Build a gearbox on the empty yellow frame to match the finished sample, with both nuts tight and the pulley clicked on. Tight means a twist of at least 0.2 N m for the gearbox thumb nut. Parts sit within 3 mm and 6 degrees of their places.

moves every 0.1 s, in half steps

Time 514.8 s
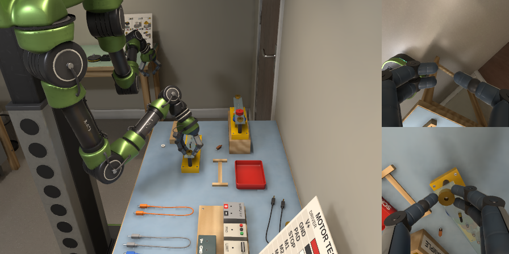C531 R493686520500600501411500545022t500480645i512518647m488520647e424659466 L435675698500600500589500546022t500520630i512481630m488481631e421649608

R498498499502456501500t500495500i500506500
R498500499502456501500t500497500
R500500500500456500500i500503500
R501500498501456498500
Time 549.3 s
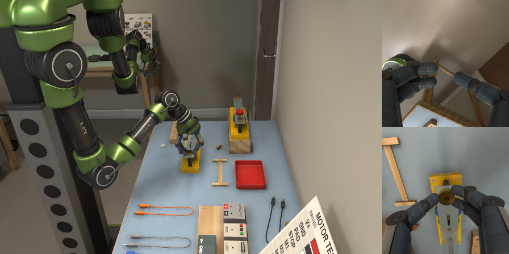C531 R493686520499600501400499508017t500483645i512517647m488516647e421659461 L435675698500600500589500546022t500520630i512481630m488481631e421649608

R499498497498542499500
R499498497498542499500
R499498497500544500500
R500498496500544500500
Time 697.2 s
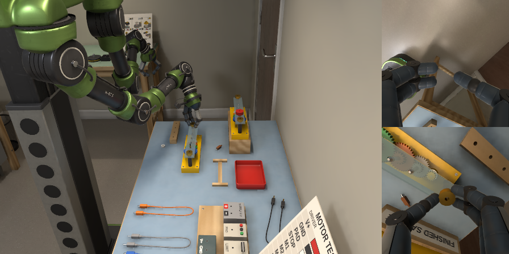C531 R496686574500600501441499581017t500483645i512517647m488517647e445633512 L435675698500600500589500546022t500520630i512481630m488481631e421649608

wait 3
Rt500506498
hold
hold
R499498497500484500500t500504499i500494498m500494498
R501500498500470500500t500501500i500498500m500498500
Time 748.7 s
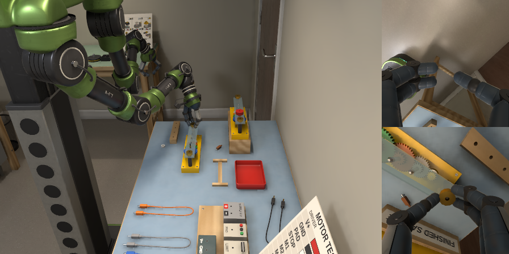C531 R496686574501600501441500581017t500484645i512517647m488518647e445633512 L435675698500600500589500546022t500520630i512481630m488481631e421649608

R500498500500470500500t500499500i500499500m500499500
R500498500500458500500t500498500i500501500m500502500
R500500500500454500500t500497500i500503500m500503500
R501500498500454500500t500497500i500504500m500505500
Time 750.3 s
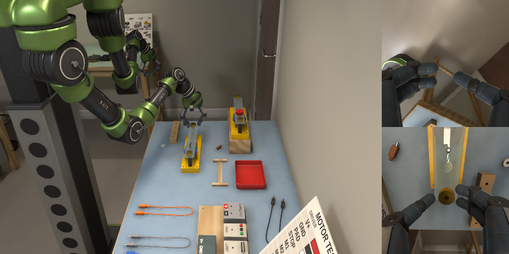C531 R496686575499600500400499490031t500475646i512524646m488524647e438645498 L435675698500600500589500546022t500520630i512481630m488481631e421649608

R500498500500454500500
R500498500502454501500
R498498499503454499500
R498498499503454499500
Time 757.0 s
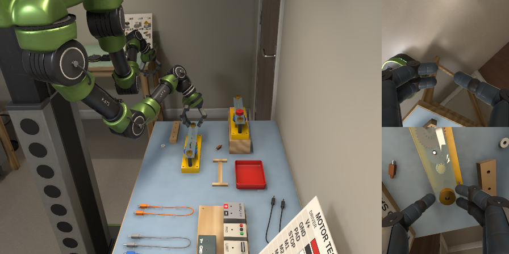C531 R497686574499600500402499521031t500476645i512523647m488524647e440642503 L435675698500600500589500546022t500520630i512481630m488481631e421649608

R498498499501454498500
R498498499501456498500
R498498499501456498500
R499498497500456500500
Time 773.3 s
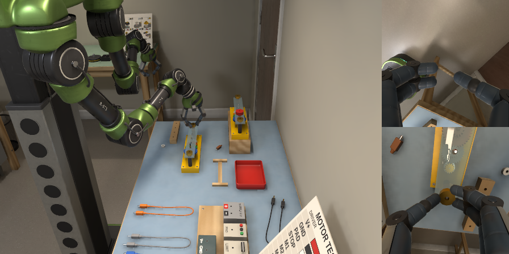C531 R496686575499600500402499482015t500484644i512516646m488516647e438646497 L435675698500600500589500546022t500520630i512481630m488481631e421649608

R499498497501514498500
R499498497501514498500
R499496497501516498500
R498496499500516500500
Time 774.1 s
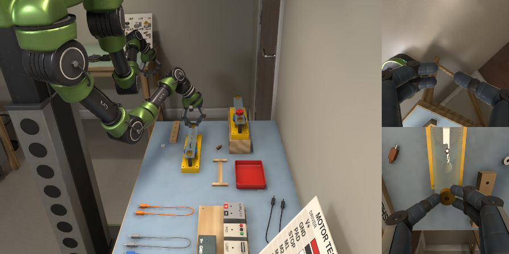C531 R496686575499600500400499499015t500484644i512516646m488517647e438645499 L435675698500600500589500546022t500520630i512481630m488481631e421649608

R499496497500510500500
R499496497500506500500
hold
hold
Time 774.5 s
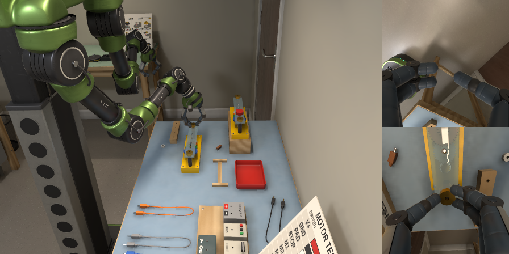C531 R496686575499600501400499503015t500484644i512516646m488517647e439644500 L435675698500600500589500546022t500520630i512481630m488481631e421649608

R499496497501506498500
R499496497501510498500
R499496497500514500500
R499496497500516500500
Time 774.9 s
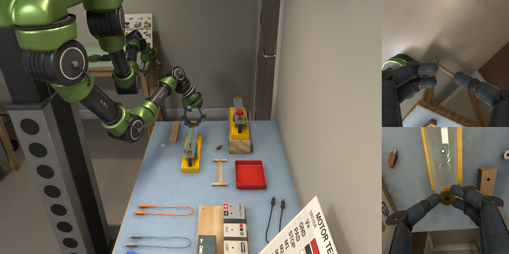C531 R496686574499600501400499507015t500484644i512516646m488517647e439644500 L435675698500600500589500546022t500520630i512481630m488481631e421649608

R499496497500516500500
R499496497501516498500
R497496497501516498500
R497496497500516500500
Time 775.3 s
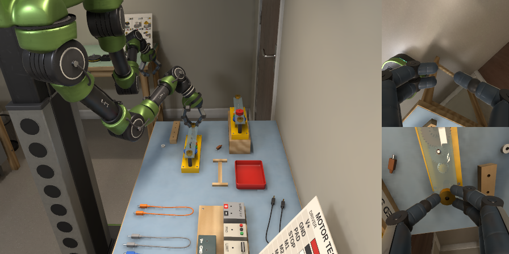C531 R496686574500600501401499516015t500484644i512516646m488517647e439643501 L435675698500600500589500546022t500520630i512481630m488481631e421649608

R497498497500514500500
R497498497500516500500
R497498497498516499500t500524487i500477489
R497498497498516499500
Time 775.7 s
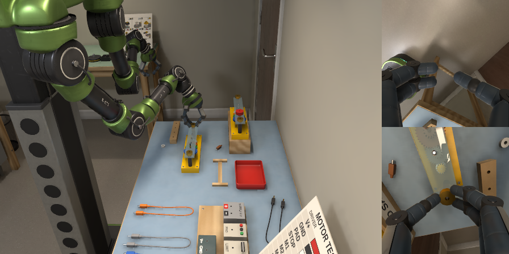C531 R496686574499600501403499525015t500484644i512516646m488516646e440642503 L435675698500600500589500546022t500520630i512481630m488481631e421649608

R499498497500516500500
R499498497501516498500
R499498497501516498500
R497498497500514500500
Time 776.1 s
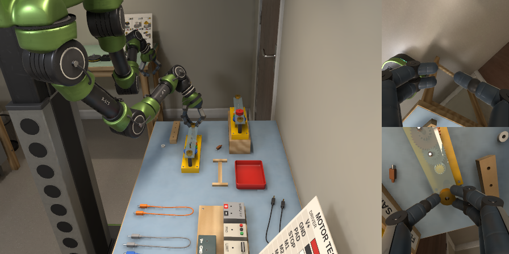C531 R496686574500600501406499533015t500484644i512516646m488516646e440641504 L435675698500600500589500546022t500520630i512481630m488481631e421649608

R499498497500510500500
hold
hold
hold
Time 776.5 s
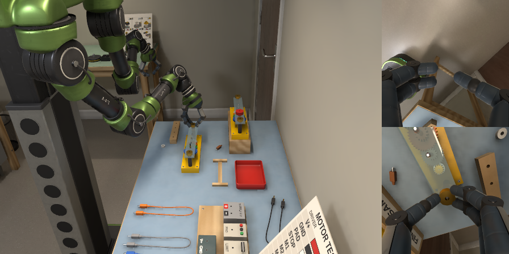C531 R496686574499600501407499537014t500484644i512516646m488516646e440641504 L435675698500600500589500546022t500520630i512481630m488481631e421649608

R497498497500506500500
R497496497500510500500
R497496497500514500500
R497496497501514498500
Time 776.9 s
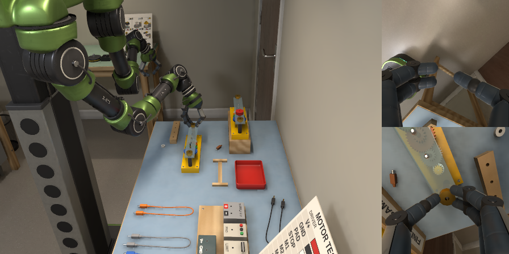C531 R496686574499600501409499541015t500484644i512515646m488516646e441640505 L435675698500600500589500546022t500520630i512481630m488481631e421649608

R497498497501514498500
R497498497498514499500
R499496497498514499500
R499496497500514500500t500524488i500480491m500475489
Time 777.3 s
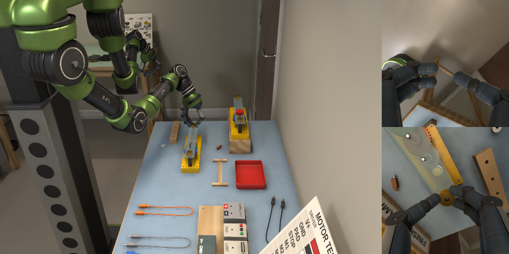C531 R496686574500600501413499548014t500484644i512514645m488517647e441639506 L435675698500600500589500546022t500520630i512481630m488481631e421649608

R500496500500514500500
R500496500500512500500
R500496500501508498500
hold
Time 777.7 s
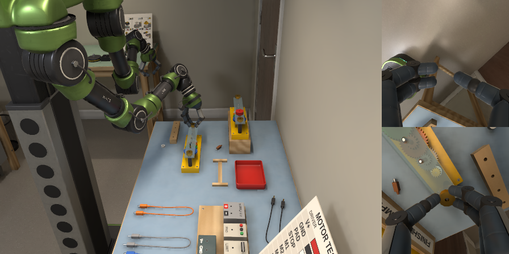C531 R496686574500600501416499554014t500484644i512513645m488517647e442638507 L435675698500600500589500546022t500520630i512481630m488481631e421649608

hold
hold
R500496500500506500500
R502496501500510500500
R502496501500512500500
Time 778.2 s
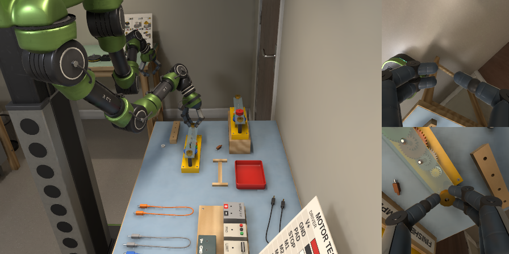C531 R496686574500600501417499556014t500484644i512513645m488517647e442638507 L435675698500600500589500546022t500520630i512481630m488481631e421649608

R502496501500514500500
R502496501501514498500
R502496501501514498500
R502496501501514498500
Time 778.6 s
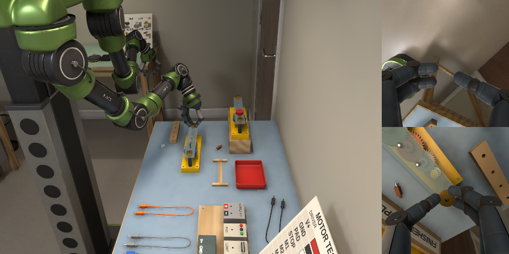C531 R496686574500600501421499562014t500484644i512512645m488517647e442637508 L435675698500600500589500546022t500520630i512481630m488481631e421649608

R502496501500514500500i500483492m500474488
hold
hold
hold
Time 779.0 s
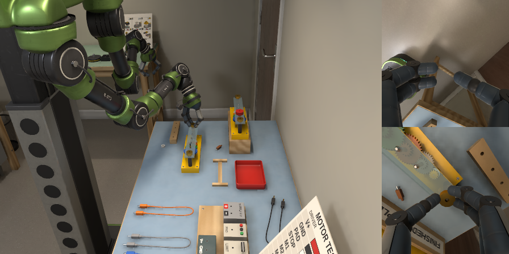C531 R496686574499600500425499566013t500484644i512512645m488517647e443636509 L435675698500600500589500546022t500520630i512481630m488481631e421649608

R502496501501508498500
R502496501501512498500
R502496501501516498500
R504496502500516500500
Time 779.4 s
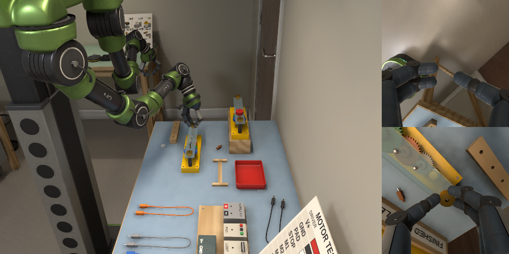C531 R496686574500600501428500570013t500484644i512512645m488518647e443636509 L435675698500600500589500546022t500520630i512481630m488481631e421649608

hold
Rm500473487
hold
hold
R499500497500500500500
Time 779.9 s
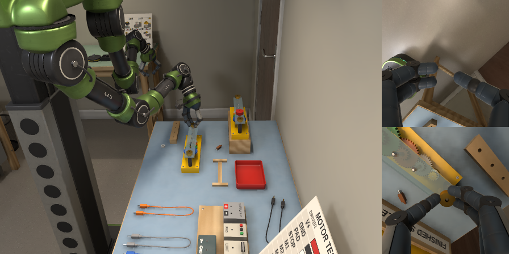C531 R496686574499600500431499572013t500484644i512512645m488518647e444635510 L435675698500600500589500546022t500520630i512481630m488481631e421649608

hold
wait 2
R499498497500500500500
hold
hold
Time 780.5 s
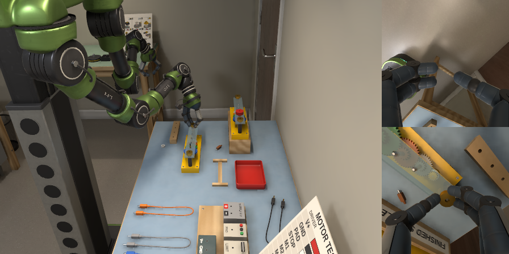C531 R496686573499600500430499571013t500484644i512512645m488518647e443635510 L435675698500600500589500546022t500520630i512481630m488481631e421649608

hold
R499498497500500500500
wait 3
Rt500519492i500487495m500477490
Rt500508497i500495498m500491497
Rt500499500i500501500m500501500
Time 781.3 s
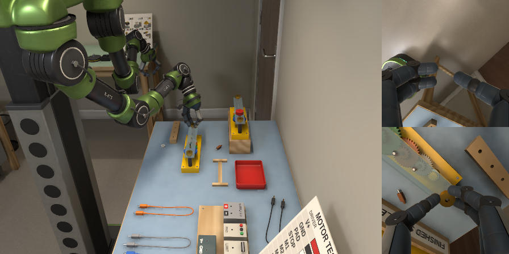C531 R496686573499600500430499571015t500484644i512512646m488519647e443635510 L435675698500600500589500546022t500520630i512481630m488481631e421649608

Rt500498500i500502500m500502500
Rt500497500i500503500m500502500
Rt500496500i500504500m500503500
Rt500493500i500510500m500505499
Rt500494501i500512500
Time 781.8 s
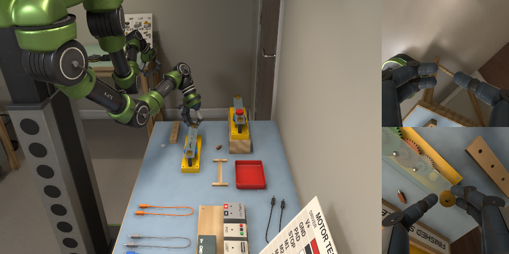C531 R496686573499600500430499571025t500479644i512518646m488523647e443635510 L435675698500600500589500546022t500520630i512481630m488481631e421649608

hold
Rt500498501i500504501m500501500
Ri500500501
Rm500499500
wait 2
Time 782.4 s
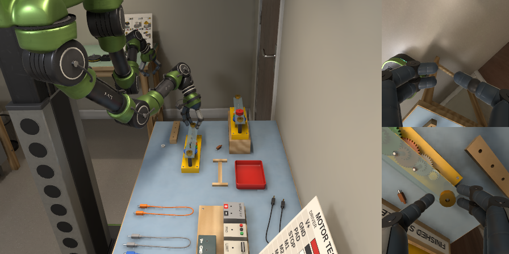C531 R496686573499600500430499571034t500474645i512525647m488525646e444635510 L435675698500600500589500546022t500520630i512481630m488481631e421649608

R500484500501500498500
R501468503502498496500
R501456503502494496500
R498456499502490496500
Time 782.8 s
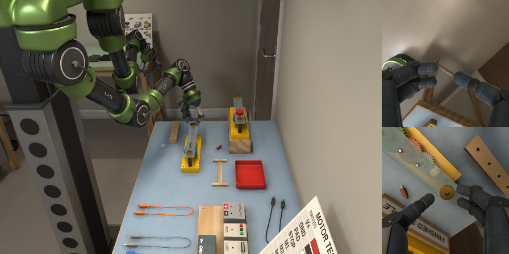C531 R496681574501600501429500570034t500474645i512525647m488525646e443635510 L435675698500600500589500546022t500520630i512481630m488481631e421649608

R498470499
R496484498
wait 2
R499498497
hold
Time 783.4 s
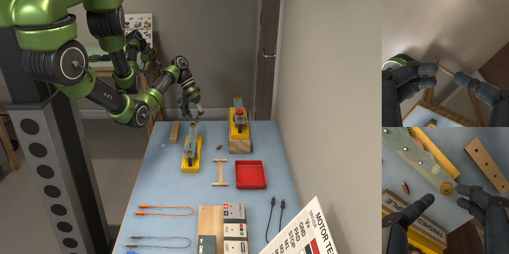C531 R496678574501600501427500568034t500474645i512525647m488525646e443636510 L435675698500600500589500546022t500520630i512481630m488481631e421649608

hold
Rt500499500
Rt500492502i500507502m500507502
Rt500478505i500522504m500522504
Rt500461502i500536502m500539502
Rt500461499i500537499m500539499
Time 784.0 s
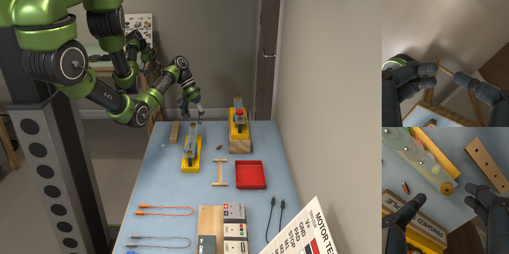C531 R496678574501600501427500568074t500454650i512545651m488545651e443636510 L435675698500600500589500546022t500520630i512481630m488481631e421649608

Ri500527496
Rt500486496i500516496m500515496
hold
Ri500504499
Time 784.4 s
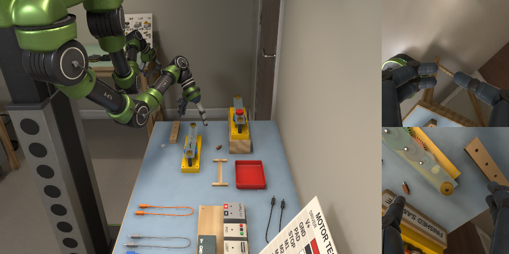C531 R496678574501600501427500568126t500426646i512572647m488573647e443636510 L435675698500600500589500546022t500520630i512481630m488481631e421649608

R496498498t500503500i500496500m500497500
R487500494500494500500t500512500i500488500m500488500
R475502491500486500500t500512500m500488500
R461504485500474500500t500511499i500490499m500489499
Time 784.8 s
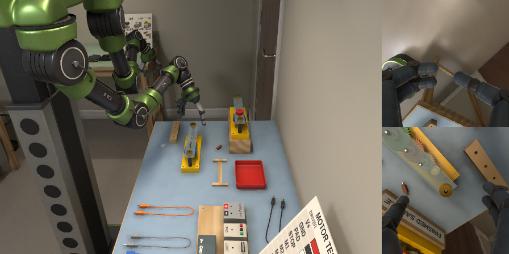C531 R494678573501600501425500566110t500435646i512563647m488563647e442637509 L435675698500600500589500546022t500520630i512481630m488481631e421649608

R452504481500466500500t500511500i500489500m500489500
R444504479500462500500t500512500i500489500m500488500
R439502479500460500500t500512500i500488500m500488500
R437504479500460500500t500512497i500489497m500488497
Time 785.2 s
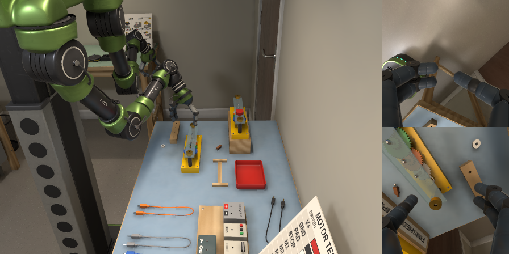C531 R486679570501600501412500548084t500449646i512550647m488550647e435644502 L435675698500600500589500546022t500520630i512481630m488481631e421649608

R437506479500460500500t500512492i500488493m500488492
R437510479500462500500t500513486i500487487m500487486
R436514480500462500500t500512487i500488487m500488487
R436526482500468500500t500511491i500489490m500489491
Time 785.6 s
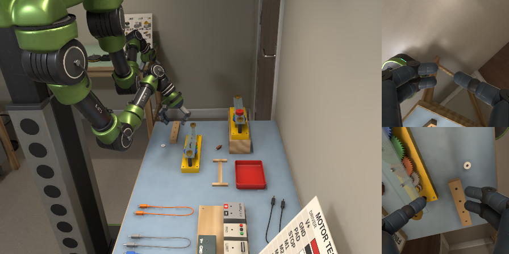C531 R475681567501600502403500526051t500465633i512533635m488533634e429650494 L435675698500600500589500546022t500520630i512481630m488481631e421649608

R438536486500476500500t500511496i500490496m500490497
R445548491t500500499i500501499m500501499
R451554496t500504498i500497499m500497499
R461562500501502503500t500501500i500499500m500499500
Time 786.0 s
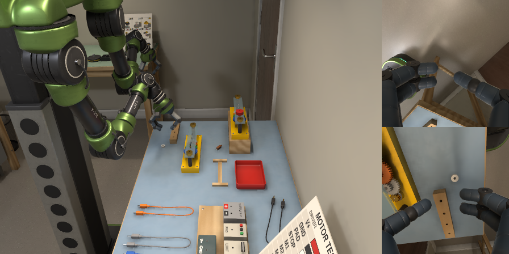C531 R465688566501600502401500516039t500472629i512528631m488528631e424653487 L435675698500600500589500546022t500520630i512481630m488481631e421649608

R469566501501506503500t500504499i500496499m500496499
R478562499500508500500t500505499i500496499m500496499
R487554499500506500500t500503500i500497500m500497500
R495542498500504500500t500501500i500499500m500499500
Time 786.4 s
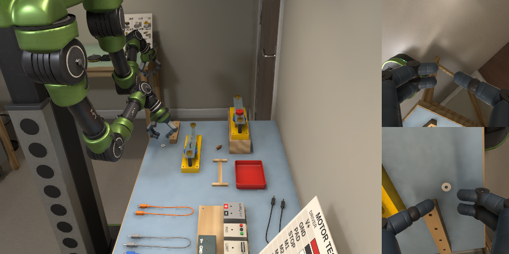C531 R461699566500600501402500519029t500477628i512523630m488523630e422654486 L435675698500600500589500546022t500520630i512481630m488481631e421649608

R499530497502504501500t500502500i500498500m500498500
R499516497t500500501i500500501m500500501
Rt500502500i500498500m500498500
Rt500499501i500499501m500500501
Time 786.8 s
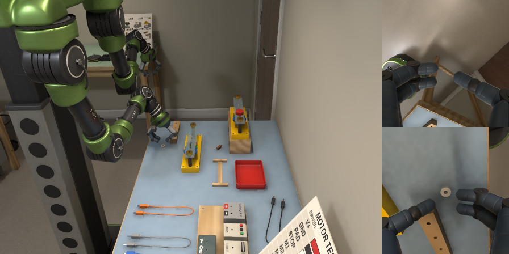C531 R461703566500600502402499521028t500478629i512523630m488522630e422654485 L435675698500600500589500546022t500520630i512481630m488481631e421649608

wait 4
R501500498
hold
hold
hold
R499506497498500499500
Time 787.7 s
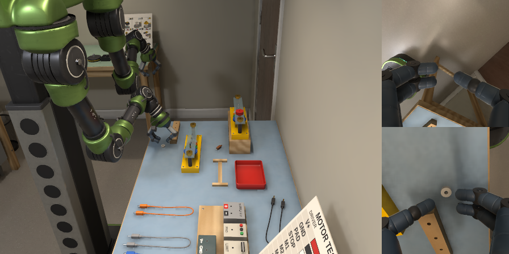C531 R461703566500600502402499521028t500477630i512522631m488522631e422654485 L435675698500600500589500546022t500520630i512481630m488481631e421649608

R500514496
R500518496
R502520496498500499500
R501520498
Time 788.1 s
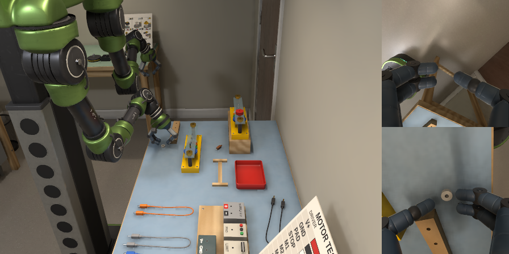C531 R461706565500600501402500521028t500477630i512522631m488522631e422654485 L435675698500600500589500546022t500520630i512481630m488481631e421649608

R501518498
R499514497
R499510497
hold
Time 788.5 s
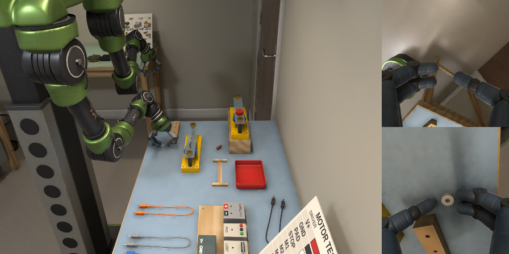C531 R461709565500600500402500521028t500477630i512522631m488522631e422654485 L435675698500600500589500546022t500520630i512481630m488481631e421649608

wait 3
R498500499
hold
R498502499
hold
